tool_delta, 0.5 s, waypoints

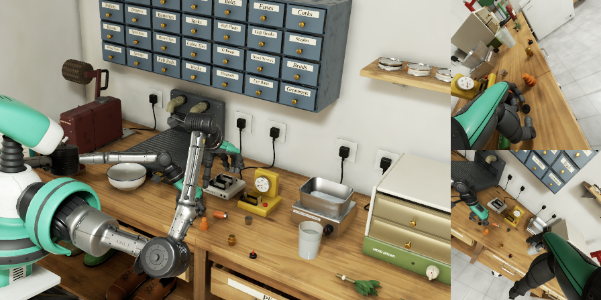R 3 688 1272, 0 100 0, 54 0 84, 96, tips 15 -12 123, 21 106 124, 4 106 125, -13 107 122, -28 104 102. L -89 1007 1565, -1 100 -1, -94 0 35, 19, tips 17 -23 107, 17 -71 108, 6 -43 74, -10 -40 66, -21 -39 60. Camera 1018, 2 43 90, 100 -3 0

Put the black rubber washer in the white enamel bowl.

R500500500 L492495502501499505499t500500500i500501500m500500501l500500500
